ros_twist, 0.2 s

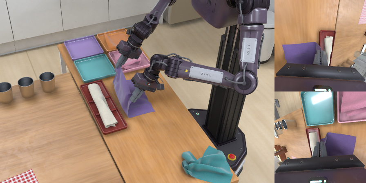R 476 -129 114, 55 -4 -83, -83 5 -55, 2. L 499 95 99, 55 -4 -84, 83 -6 55, 2. Base. Camera 1067 1300 1339, -33 -67 -67, -91 42 3

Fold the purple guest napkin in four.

right_twist: {linear: {x: -0.066, y: 0.008, z: -0.032}, angular: {x: 0.00, y: -0.05, z: -0.08}}
right_gripper: {position: 0.000}
left_twist: {linear: {x: -0.055, y: 0.011, z: -0.026}, angular: {x: 0.00, y: -0.01, z: -0.05}}
left_gripper: {position: 0.003}
cmd_vel: {linear: {x: 0.000, y: 0.000}, angular: {z: 0.00}}
